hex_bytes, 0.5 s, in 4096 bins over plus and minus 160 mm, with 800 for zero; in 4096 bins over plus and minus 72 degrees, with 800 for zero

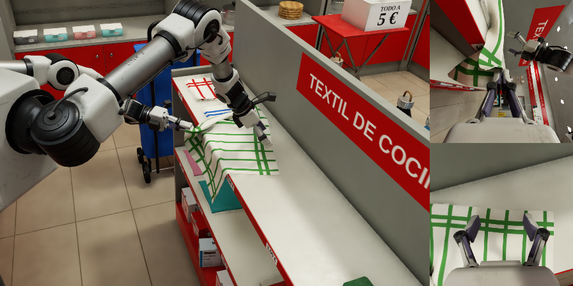R 190 736 1061, 60 80 5, 11 -2 -99, 83. L -69 763 1146, 94 5 -35, 0 -99 -14, 2. Camera 1686, 2 59 81, 100 -3 0

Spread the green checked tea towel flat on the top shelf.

7C28668687D481484F1A4800800800800800800FFF
